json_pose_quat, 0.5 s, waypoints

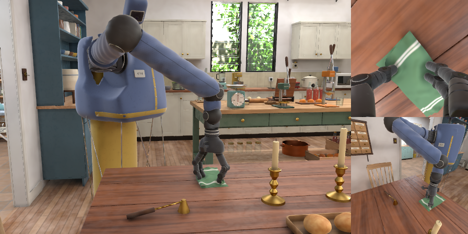R 678 -155 22, 0 0 -100, -100 -3 0, 66, tips 0 -40 176, 15 48 177, -15 48 178. Camera 1308 -1169 464, -62 77 -16, 78 63 0
{"arm": {"position": [0.678, -0.155, 0.022], "rotation": [0.001, 0.716, -0.698, -0.002], "gripper": 0.066, "thumb": [0.000, -0.040, 0.176], "index": [0.015, 0.048, 0.177], "middle": [-0.015, 0.048, 0.178]}}

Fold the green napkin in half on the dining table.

{"arm": {"position": [0.679, -0.155, 0.020], "rotation": [-0.003, 0.716, -0.698, 0.002], "gripper": 0.060, "thumb": [0.000, -0.039, 0.177], "index": [0.015, 0.044, 0.178], "middle": [-0.015, 0.043, 0.178]}}
